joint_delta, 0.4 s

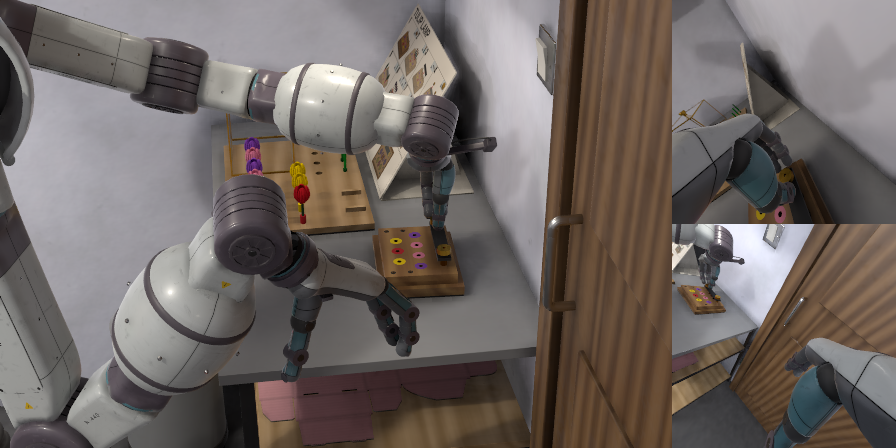R joints 16 1 38 140 21 -114 -24, 419 -406 258, 0 0 -100, 100 0 0, 119, tips 21 -13 152, 30 130 154, 6 130 155. L joints 69 13 -70 58 24 -94 109, 848 118 85, 1 -2 -100, -40 -92 2, 25, tips 21 -35 153, 34 -81 155, 8 -80 154. Torso joints 554. Base. Camera -42 -1424 1068, 36 80 -49, 90 -42 -3

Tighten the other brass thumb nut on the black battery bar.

R500499500501501500500500 L511436538385495436595500t500500500i500500500m500500500 B500500500
